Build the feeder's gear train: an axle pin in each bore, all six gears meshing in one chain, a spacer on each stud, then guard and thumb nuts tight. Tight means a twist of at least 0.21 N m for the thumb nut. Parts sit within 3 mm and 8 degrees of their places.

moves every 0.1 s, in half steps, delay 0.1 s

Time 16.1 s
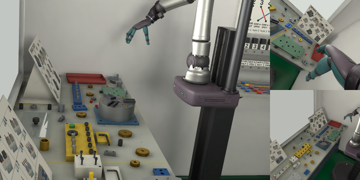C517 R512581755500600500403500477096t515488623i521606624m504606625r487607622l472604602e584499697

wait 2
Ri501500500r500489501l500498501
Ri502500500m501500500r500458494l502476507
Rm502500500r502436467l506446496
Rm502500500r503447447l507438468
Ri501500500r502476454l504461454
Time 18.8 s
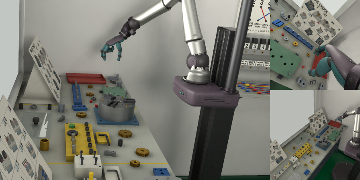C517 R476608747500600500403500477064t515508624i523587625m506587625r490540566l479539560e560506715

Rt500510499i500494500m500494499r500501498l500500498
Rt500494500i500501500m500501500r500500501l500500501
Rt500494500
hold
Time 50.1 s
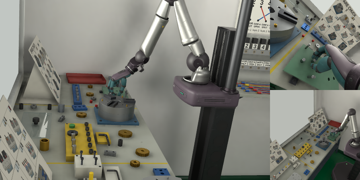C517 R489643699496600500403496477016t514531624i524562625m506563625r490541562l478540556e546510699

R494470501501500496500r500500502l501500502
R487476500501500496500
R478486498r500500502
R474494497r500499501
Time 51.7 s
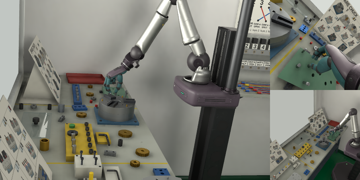C517 R484640699500600500403500477016t515532623i524562625m506563625r490540566l479540559e547509700

Rt501497502
hold
hold
R502520501
R502514501t502496502
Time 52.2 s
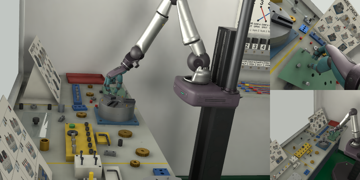C517 R484639699500600501403500477016t515532624i524562625m506563625r490540566l479540559e548509701

R500504500e499502504
R498494499e508496509
R498484499
R498476499
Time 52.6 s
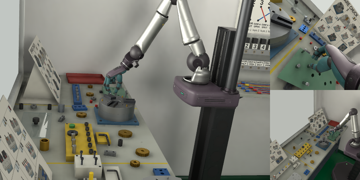C517 R484639698501600500403501477018t515530625i524562625m506563625r490540566l479540559e549509702

R500470500t500501500
R500474503t499502499
R500482503
Rt499502499
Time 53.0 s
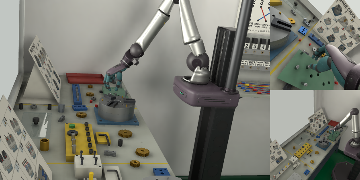C517 R483635698500600500403500477018t516529625i524562625m506563625r490540566l479540559e553507703

hold
hold
hold
R493496502t500499500i500501501m500501500
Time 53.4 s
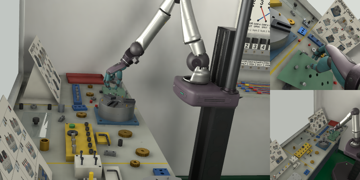C517 R483634698500600500403500477017t515530625i524562625m506563625r490540566l479540559e553507703

R486490504i500502501
R472484508i500502500m500501500
R457480514t500499500m500501500
R441484518
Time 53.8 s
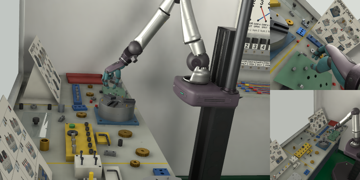C517 R479633699500600500403500477020t515529625i524564625m506564625r490540566l479540559e553507705

R426490524
R412498528
R401500532
R394502534
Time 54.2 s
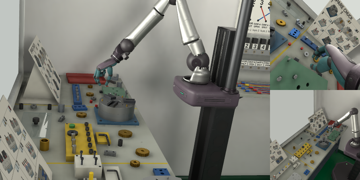C517 R468632703500600500403500477021t515529625i524565625m506565625r490540566l479540559e548509706

R391504535
R390506533
R392508530t500501500i500499500m500499500
R402520528
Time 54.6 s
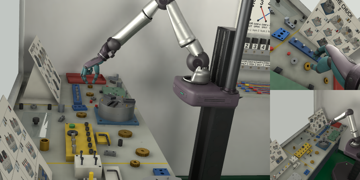C517 R450633708500600500403500477021t515529625i524565625m506565625r490540566l479540559e537516703

R418532523t500502500i500501500
R443544518t500501500i500499500
R464550512
R482546506
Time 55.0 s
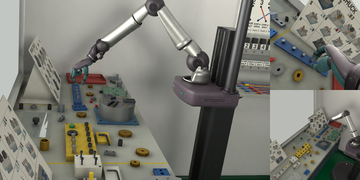C517 R437639712500600500403500477018t515531625i524564625m506564625r490540566l479540559e524527703

R495538503
R499522502
hold
hold
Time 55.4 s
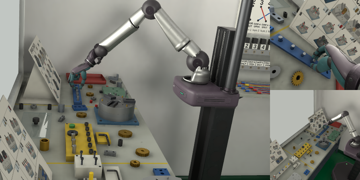C517 R435644713500600500403500477018t515531625i524563625m506564625r490540566l479540559e522530706

hold
R503500500
hold
Rt500503499m500499499
R501498498t500507498i500497499m500497499r500500499l500500499
Rt500502500i500499500m500499500r500500501l500499500
Rt500506498i500497499m500497499r500500499l500500499
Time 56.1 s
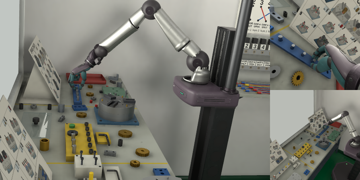C517 R436644713500600500403500477015t515533624i524563625m506563625r490540566l479540559e522530706

Rt501509497i499496499m500496498r500500497l500500497
Rt500499501i500498501m500498501r500501500l500500501
Rt500499501i500501501m500500501r500500501l500500501
Rt500503499i500499499m500498499r500501499l501500500
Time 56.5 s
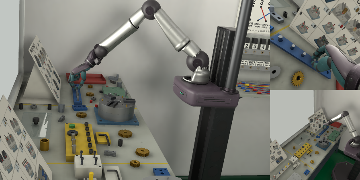C517 R435644712500600500403500477006t516539622i523560625m506560624r490540564l479539557e522530706

Rt501511497i499494498m499494498r500500497l501500497
Rt501508498i499496499m500495499
Rt500509497i499495499m500495498r500500497l500500498
Rt500509497m500495498r500500497l500500498
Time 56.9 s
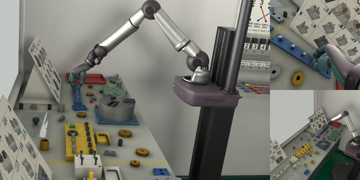C517 R435644712500600500403500477004t516539623i523559625m506558625r490540563l479539556e522530706

Rt500510496i500495498l500500498
Rt500510497m499495498r500501497l500501498
Rl500501498
Rm500494498r500501497l500501498
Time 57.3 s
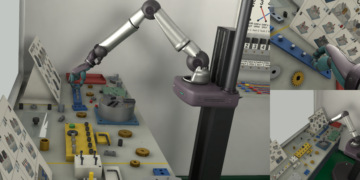C517 R435644712500600500403500477003t516540623i524558624m506558625r490540560l479539554e522530706

hold
hold
R500496500i499495499m500493497r500501499l500501499
R500490500
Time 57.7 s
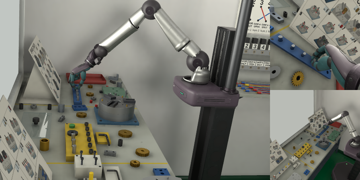C517 R435644712500600500403500477002t516540623i524557624m506558625r490541557l479541552e522530706

R500486500
R503484500
R503484500
R503482500
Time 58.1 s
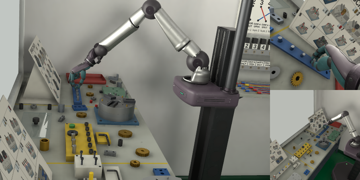C517 R435643712500600500403500477002t516540623i524557625m506558625r490542556l478541551e522530705

R503478500
R504472501
R513462500
R524452499e526468478
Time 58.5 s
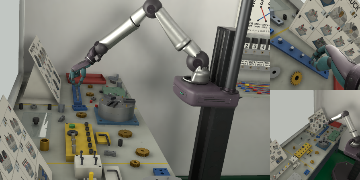C517 R435640712500600500403500477002t516540623i524557625m506558625r490542556l478541551e524528704

R544446497
R562444497
R583456496
R600470495
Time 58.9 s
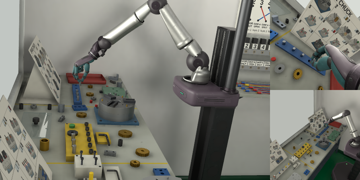C517 R442631712500600500403500477002t516540623i524557625m506558625r490542556l478541551e533519701

R612484494
R616494492
R616498495
R616500495
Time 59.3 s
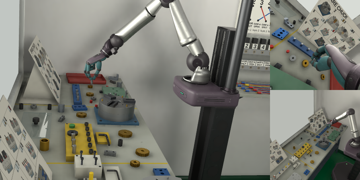C517 R460628711499600500403499477002t516540623i524557625m506558625r490542556l478541551e545511705

R616500495e573466506
R616500495
R610506495
R600514495
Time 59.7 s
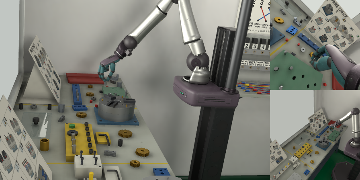C517 R478628710499600500403499477002t516540623i524557625m506558625r490542556l478541551e557506706

R582528495
R563536495
R539540496
R523536498
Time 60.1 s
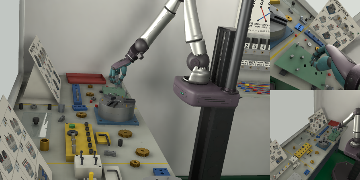C517 R491632709499600500403499477002t516540623i524557625m506558625r490542556l478541551e559505707

R510524500
hold
hold
hold
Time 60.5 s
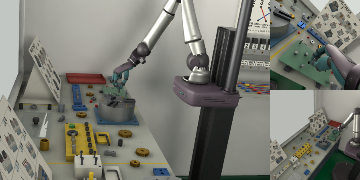C517 R492636709500600500403500477002t516540623i524557625m506558625r490542556l478541551e557506708

hold
R503504500499500502500
R503508500499500504500
R503512500498500506500
R502514501498500509500
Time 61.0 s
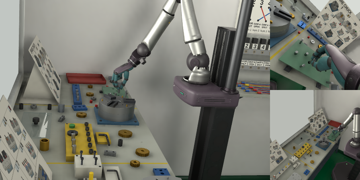C517 R493637709499600500403499477002t516540623i524557625m506558625r490542556l478541551e556506708

R502516501
R502516501
R502514501500500503500
R503514500
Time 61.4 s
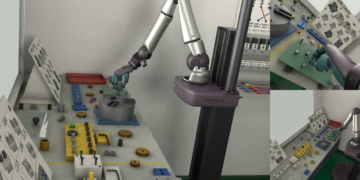C517 R492640709496600499403495477002t516540623i524557625m506558625r490542556l478541551e552508709

R503512500
R503512500
R502512501
R502512501
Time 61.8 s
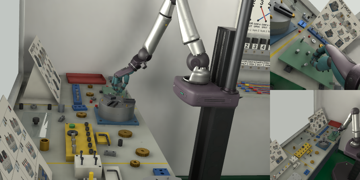C517 R493642709495600499403495477002t516540623i524557625m506558625r490542556l478541551e550509709

R502510501
R501510498
hold
hold
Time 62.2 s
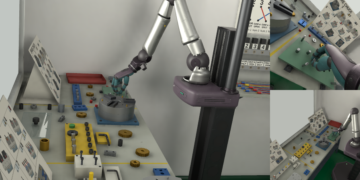C517 R493643709495600499403495477002t516540623i524556625m506558625r490542556l478541551e548510709

hold
hold
R502504501t500505498i499498499m500496498
R502502501t500501500i500501500m500499500
R502500501t500498500i500502500m500502500
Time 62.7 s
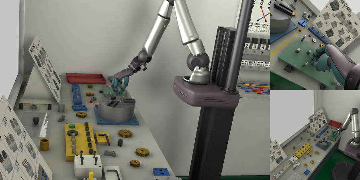C517 R493643709495600499403495477003t516539623i524556624m506557624r490542556l478541551e548510709

R501496498t500496500i500505500m500505500
R501488498
R501480498
R500468500499500494500t500497500r500499502l500499501
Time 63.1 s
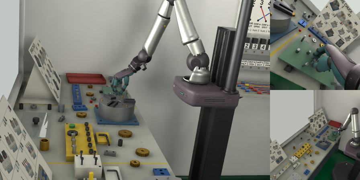C517 R492643709495600499403495477010t516536624i524560624m506561624r490542556l478541551e548510709

R500462500503500490500t500497501i500501501m500500501r500499504l500499504e551478504
R500468503t499496501i500501501m500501501l500499503e543482504
Ri500501501r500499506l501499506
hold
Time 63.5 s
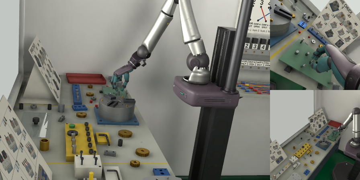C517 R492638709499600500403499477015t515532624i524562625m506563625r490541560l478540554e555507709

Rt500499500r500499505
Rr500500502l500500502
Rr500500502
R500494500t500499500i500501500
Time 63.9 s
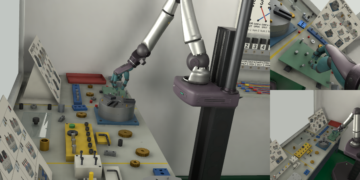C517 R492637709500600500403500477017t515531624i524563626m506563625r491540565l479540559e556507709

R498486499
R490476500t500499500m500501500
R477470497t500499500i500501500
R457470493m500501500
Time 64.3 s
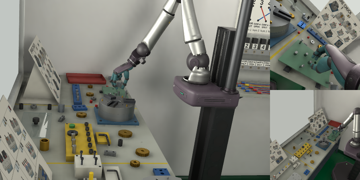C517 R492636709500600500403500477018t515530624i524564626m506563625r491540566l479540559e558506709

R438476490m500501500
R421486486
R406496485
R397500483
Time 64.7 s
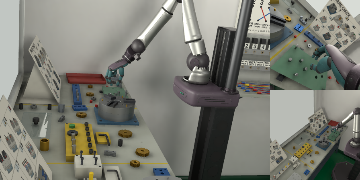C517 R481632707500600500403500477020t515529624i524564626m506565625r491540566l479540559e554507709

R390502482
R389502481
R388502482
R390502482
